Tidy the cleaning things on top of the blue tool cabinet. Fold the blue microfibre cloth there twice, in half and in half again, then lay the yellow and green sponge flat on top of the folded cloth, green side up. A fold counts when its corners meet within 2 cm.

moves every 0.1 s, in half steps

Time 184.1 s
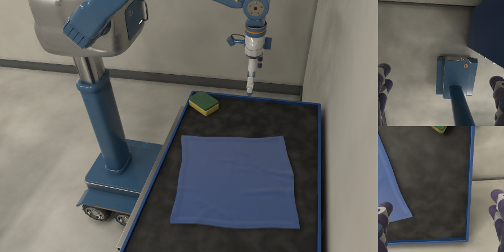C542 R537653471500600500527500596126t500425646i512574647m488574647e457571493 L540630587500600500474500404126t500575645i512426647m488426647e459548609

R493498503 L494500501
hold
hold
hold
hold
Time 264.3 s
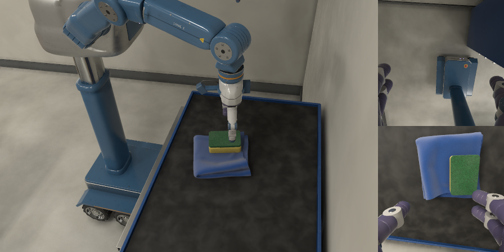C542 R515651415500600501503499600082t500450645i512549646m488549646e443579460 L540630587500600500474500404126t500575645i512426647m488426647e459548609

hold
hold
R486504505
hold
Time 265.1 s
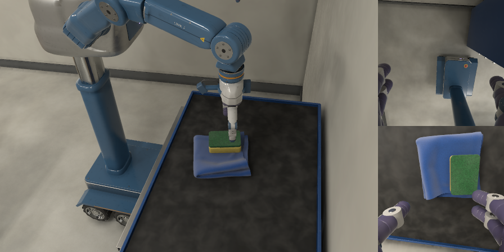C542 R515651415500600500503500600082t500450645i512549646m488549646e443579460 L540630587500600500474500404126t500575645i512426647m488426647e459548609

hold
hold
hold
hold
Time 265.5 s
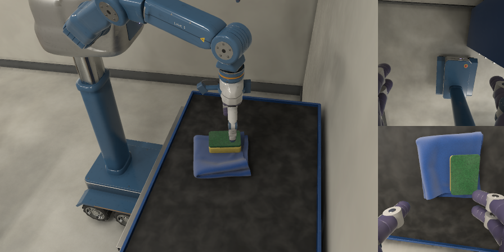C542 R515651415500600500503500600082t500450645i512549646m488549646e443579460 L540630587500600500474500404126t500575645i512426647m488426647e459548609

done
